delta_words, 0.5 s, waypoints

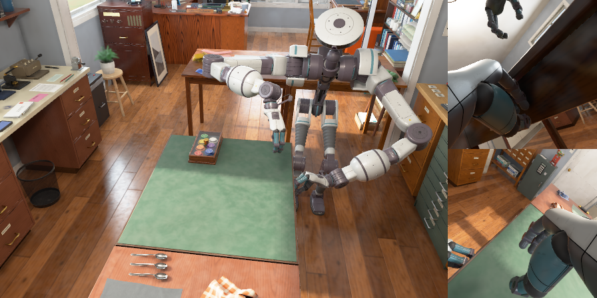R 245 885 1382, 0 100 -6, 7 -6 -100, 59, tips 21 18 153, 30 98 154, 6 98 155. L 348 1136 1348, -78 54 -32, 50 84 20, 10, tips 21 -43 153, 30 -72 154, 6 -74 155. Base. Camera 1849, 0 55 84, 100 0 0

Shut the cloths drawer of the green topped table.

R right 0 open 1t500500500i500500500m500500500 L left 6 down 8 away 2 tipaway 0 open 4t500499500i500493502m500501500 B500500500
